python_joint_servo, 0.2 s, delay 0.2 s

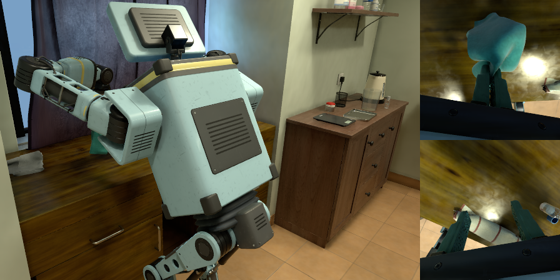R joints 141 38 -107 121 93 -77 36, 457 -144 931, 17 0 -99, 70 -70 12, 60. L joints 142 27 -105 105 101 -77 61, 499 84 959, 14 -3 -99, -26 -97 0, 4. Torso joints 366. Base. Camera -731 745 1399, 63 -69 -36, -73 -69 4
right.servo_j([2.466, 0.664, -1.868, 2.108, 1.620, -1.346, 0.625])
right.gripper.move(0.060)
left.servo_j([2.485, 0.469, -1.838, 1.839, 1.761, -1.336, 1.060])
left.gripper.move(0.004)
torso.move(0.366)
base.move(0.000, 0.000, 0.000)

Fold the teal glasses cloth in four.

left.servo_j([2.489, 0.474, -1.834, 1.854, 1.765, -1.340, 1.075])
